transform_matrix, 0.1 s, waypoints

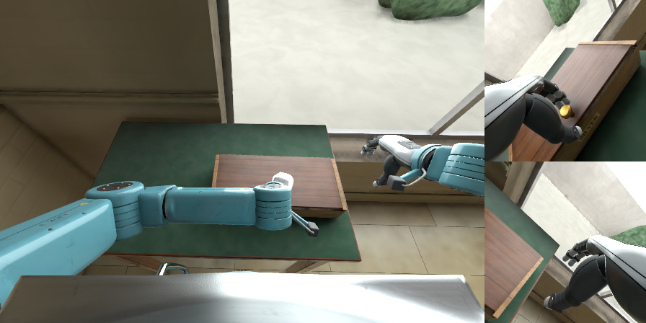R 384 -328 1014, 9 0 -100, 100 -2 9, 74, tips 15 2 125, 22 92 126, 4 92 125. L 338 -102 916, 0 0 -100, -95 32 0, 46, tips 15 -16 124, 21 -78 126, 4 -78 125. Base. Head 0 57. Camera 107 0 1459, 55 0 -83, 0 -100 0
right matrix: 0.019 0.996 0.086 0.384 1.000 -0.019 -0.003 -0.328 -0.002 0.087 -0.996 1.014; gripper: 0.074; thumb: 0.015 0.002 0.125; index: 0.022 0.092 0.126; middle: 0.004 0.092 0.125
left matrix: -0.324 -0.946 -0.001 0.338 -0.946 0.324 -0.002 -0.102 0.003 0.000 -1.000 0.916; gripper: 0.046; thumb: 0.015 -0.016 0.124; index: 0.021 -0.078 0.126; middle: 0.004 -0.078 0.125
base: 0.000 0.000 0.000
head: -0.001 0.987

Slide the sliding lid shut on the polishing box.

right matrix: 0.019 0.996 0.086 0.385 1.000 -0.019 -0.003 -0.328 -0.002 0.087 -0.996 1.015; thumb: 0.015 0.003 0.125
left matrix: -0.324 -0.946 -0.001 0.337 -0.946 0.324 -0.002 -0.101 0.003 0.000 -1.000 0.916; index: 0.022 -0.077 0.125
